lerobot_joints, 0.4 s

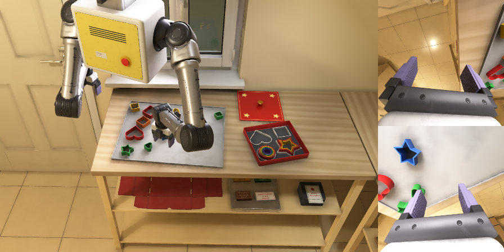R joints -49 30 -40 128 -14 -74 56, -11 -162 81, 0 0 -100, -10 -100 0, 70. L joints -42 -9 25 138 10 -97 -23, 111 324 148, 0 0 -100, 0 -100 0, 94. Torso joints 652. Base. Camera -1067 -747 1319, 66 29 -69, 40 -92 0
{"right_j1.pos": -49.1, "right_j2.pos": 29.6, "right_j3.pos": -39.9, "right_j4.pos": 127.8, "right_j5.pos": -14.4, "right_j6.pos": -74.4, "right_j7.pos": 56.2, "right_grip.pos": 75, "left_j1.pos": -41.8, "left_j2.pos": -9.1, "left_j3.pos": 25.0, "left_j4.pos": 138.4, "left_j5.pos": 10.1, "left_j6.pos": -96.6, "left_j7.pos": -23.5, "left_grip.pos": 100, "t1.pos": 652.0, "forward.pos": 0.0, "left.pos": 0.0, "turn_left.pos": 0.0}

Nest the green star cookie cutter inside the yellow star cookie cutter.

{"right_j1.pos": -49.7, "right_j2.pos": 18.5, "right_j3.pos": -49.5, "right_j4.pos": 120.9, "right_j5.pos": -27.1, "right_j6.pos": -75.8, "right_j7.pos": 57.3, "right_grip.pos": 75, "left_j1.pos": -41.8, "left_j2.pos": -9.1, "left_j3.pos": 25.0, "left_j4.pos": 138.2, "left_j5.pos": 10.1, "left_j6.pos": -96.5, "left_j7.pos": -23.5, "left_grip.pos": 100, "t1.pos": 653.0, "forward.pos": 0.0, "left.pos": 0.0, "turn_left.pos": 0.0}
